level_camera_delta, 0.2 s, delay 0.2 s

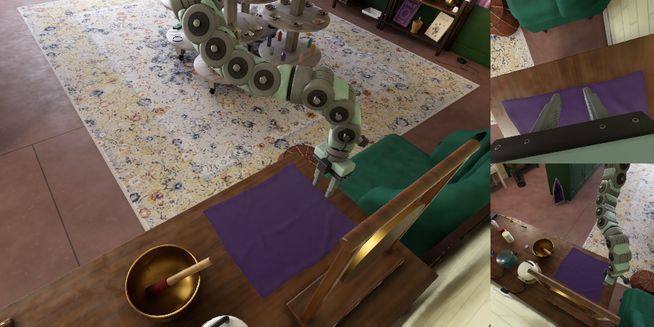R 278 737 588, 0 100 0, 57 0 -82, 44. Base. Camera 775, 4 74 68, 100 -5 0

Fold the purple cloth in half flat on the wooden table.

R498525502500500500500 B500500500
